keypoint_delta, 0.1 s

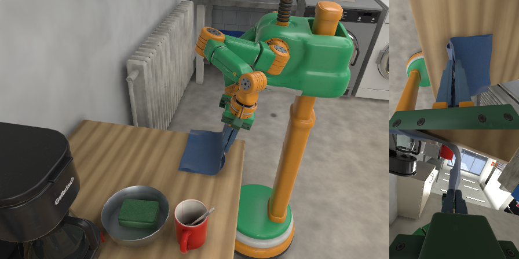R 122 589 843, -16 -9 -98, 96 23 -18, 3. L 94 577 676, -23 97 5, -95 -24 18, 3. Camera 1516, 0 60 80, 100 -1 0

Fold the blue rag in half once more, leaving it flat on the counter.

R489497502499500501491492502 L473492505527507495519501496
